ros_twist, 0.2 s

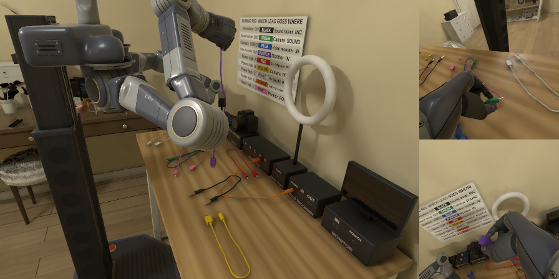R 407 -119 511, 29 81 -50, 94 -34 0, 5, tips 15 32 124, 16 59 125, 6 45 62, -10 43 55, -22 42 51. L 397 292 67, -26 22 -94, 64 77 0, 0, tips 15 -36 125, 16 -58 125, 6 -45 62, -10 -42 56, -22 -42 51. Base. Camera 131 -900 567, 27 87 -43, 96 -29 0

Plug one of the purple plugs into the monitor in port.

right_twist: {linear: {x: 0.000, y: 0.000, z: 0.000}, angular: {x: 0.00, y: 0.00, z: 0.00}}
right_gripper: {position: 0.000}
right_thumb: {thumb_x: 0.000, thumb_y: 0.000, thumb_z: 0.000}
right_index: {index_x: 0.000, index_y: 0.000, index_z: 0.000}
right_middle: {middle_x: 0.000, middle_y: 0.000, middle_z: 0.000}
right_ring: {ring_x: 0.000, ring_y: 0.000, ring_z: 0.000}
right_little: {little_x: 0.000, little_y: 0.000, little_z: 0.000}
left_twist: {linear: {x: 0.000, y: 0.000, z: 0.000}, angular: {x: 0.00, y: 0.00, z: 0.00}}
left_gripper: {position: 0.000}
left_thumb: {thumb_x: 0.000, thumb_y: 0.000, thumb_z: 0.000}
left_index: {index_x: 0.000, index_y: 0.000, index_z: 0.000}
left_middle: {middle_x: 0.000, middle_y: 0.000, middle_z: 0.000}
left_ring: {ring_x: 0.000, ring_y: 0.000, ring_z: 0.000}
left_little: {little_x: 0.000, little_y: 0.000, little_z: 0.000}
cmd_vel: {linear: {x: 0.000, y: 0.000}, angular: {z: 0.00}}
